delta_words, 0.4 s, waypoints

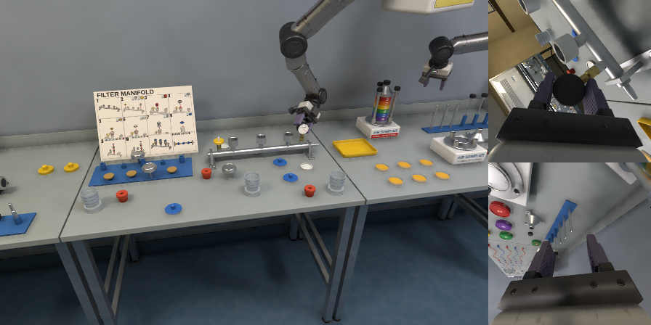R 811 453 1368, 28 91 31, -74 0 67, 53. L 241 604 1275, -44 52 -73, 67 73 11, 49. Base. Camera 732, -1 52 85, 100 1 0

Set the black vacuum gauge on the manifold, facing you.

R right 0 L right 1 down 3 tipaway 0 close 10 B500500500
